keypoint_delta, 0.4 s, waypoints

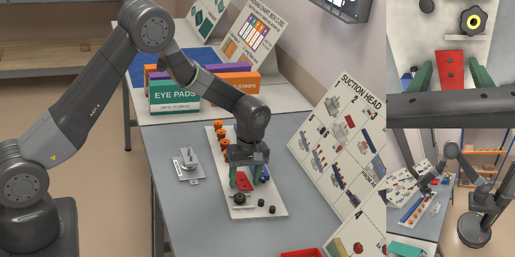R 175 785 1009, 0 100 0, -97 0 -23, 59. Base. Camera 809, 2 52 85, 100 -4 0

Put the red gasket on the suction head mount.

R500506499461501492539501510
